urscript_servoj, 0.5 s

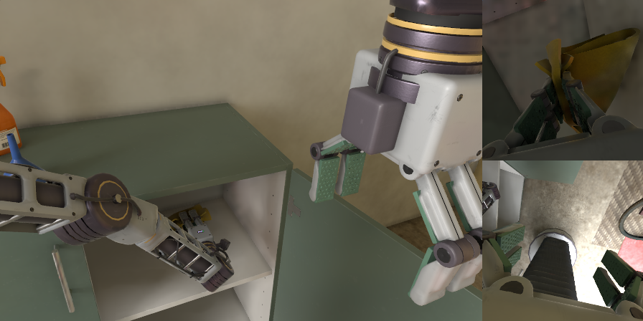R joints 115 19 -90 89 113 -98 72, 507 29 1100, 0 0 -100, 0 -100 0, 112. L joints 52 31 -122 30 27 -84 53, 531 709 595, 1 100 -2, -1 -2 -100, 10. Torso joints 245. Camera 298 -136 1306, 37 78 -50, 91 -41 4
servoj([2.0024, 0.3267, -1.5669, 1.5545, 1.9774, -1.7145, 1.2581]) # right
rq_move(0) # right
servoj([0.9087, 0.5470, -2.1242, 0.5285, 0.4697, -1.4647, 0.9275]) # left
rq_move(232) # left
set_torso([0.245])

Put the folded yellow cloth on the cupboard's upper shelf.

servoj([2.0024, 0.3259, -1.5670, 1.5539, 1.9775, -1.7148, 1.2583]) # right
servoj([0.8949, 0.5106, -2.0739, 0.5941, 0.4782, -1.5066, 0.9434]) # left
rq_move(242) # left
